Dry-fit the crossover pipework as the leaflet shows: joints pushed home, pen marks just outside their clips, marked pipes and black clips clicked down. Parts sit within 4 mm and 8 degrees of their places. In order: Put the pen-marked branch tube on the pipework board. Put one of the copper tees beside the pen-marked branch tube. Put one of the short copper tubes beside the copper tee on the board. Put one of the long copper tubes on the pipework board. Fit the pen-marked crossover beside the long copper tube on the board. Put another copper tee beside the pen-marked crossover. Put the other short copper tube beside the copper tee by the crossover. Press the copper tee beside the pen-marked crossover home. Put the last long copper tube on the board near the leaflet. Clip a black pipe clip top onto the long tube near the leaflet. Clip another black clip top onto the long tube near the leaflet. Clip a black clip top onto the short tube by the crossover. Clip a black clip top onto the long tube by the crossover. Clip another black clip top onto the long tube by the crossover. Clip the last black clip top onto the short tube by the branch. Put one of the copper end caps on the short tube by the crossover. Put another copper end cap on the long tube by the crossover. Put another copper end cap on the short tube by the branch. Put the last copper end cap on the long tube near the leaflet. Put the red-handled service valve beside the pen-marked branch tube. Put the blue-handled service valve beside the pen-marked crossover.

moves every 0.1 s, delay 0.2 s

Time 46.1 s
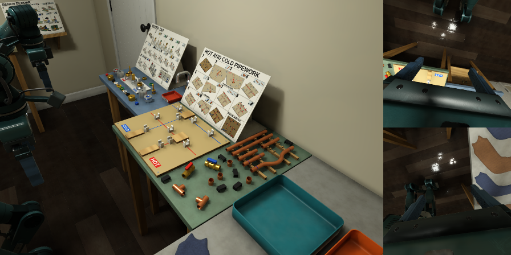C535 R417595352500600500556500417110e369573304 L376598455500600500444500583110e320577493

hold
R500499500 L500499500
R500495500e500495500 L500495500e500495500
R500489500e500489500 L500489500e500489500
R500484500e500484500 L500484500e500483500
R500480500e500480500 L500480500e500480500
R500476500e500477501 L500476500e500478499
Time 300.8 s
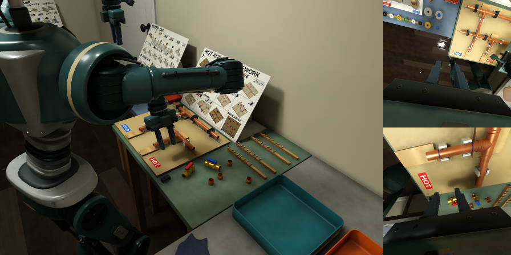C535 R479653435523593471578499562037e525573414 L425582516500600500558500418030e351522507

R498510473
R498510480498500499500
R498510484499500500500
R497510486
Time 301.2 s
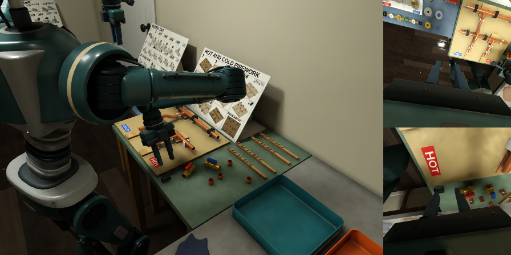C535 R479657420528590467577499563037e526577410 L425582516500600500558500418030e351522507

R498509489
R498507491
R499505494
R499503496
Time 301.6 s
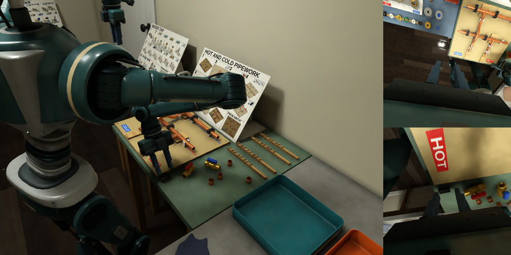C535 R478662414528590466577500563037e526580408 L425582516500600500558500418030e351522507

hold
hold
hold
hold
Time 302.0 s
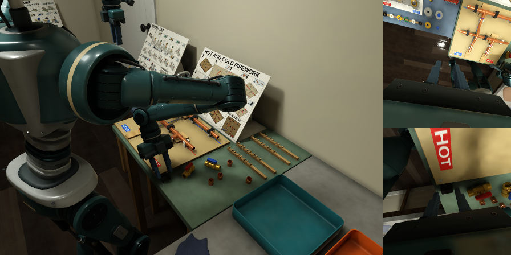C535 R477663412528590466577500563037e526582408 L425582516500600500558500418030e351522507

hold
R501501500
R501503500
R501505499
R501507498
R501507498500499500500
R501507499
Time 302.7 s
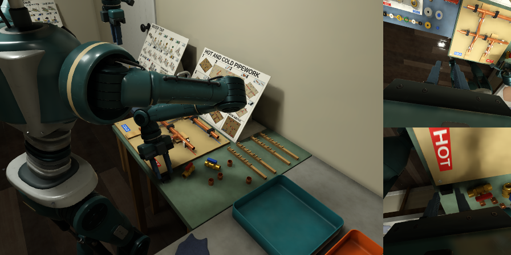C535 R478664412528590466577500563037e526582407 L425582516500600500558500418030e351522507

R501506499
R501504499
hold
hold
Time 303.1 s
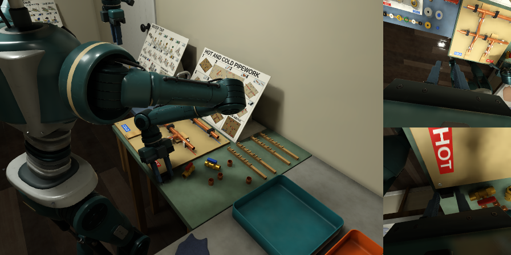C535 R478667411528590466577500564037e526584407 L425582516500600500558500418030e351522507

R500500500500500500463
hold
hold
hold
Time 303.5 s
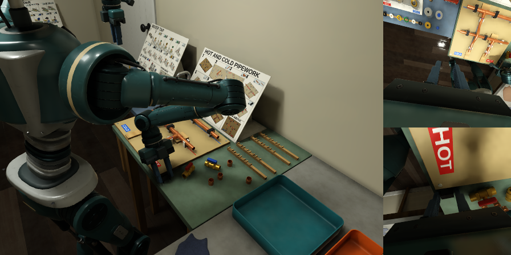C535 R478668411528590466577500564031e526584407 L425582516500600500558500418030e351522507

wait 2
R500499500
R500497500
R500494500
R500492501
R501489503
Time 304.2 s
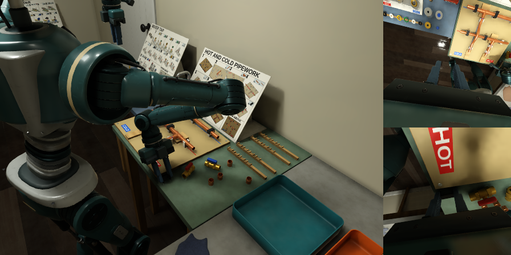C535 R478667411528590466577500564030e526584407 L425582516500600500558500418030e351522507

R502486507
R503484512500501500500
R505483517
R509483524500502500500
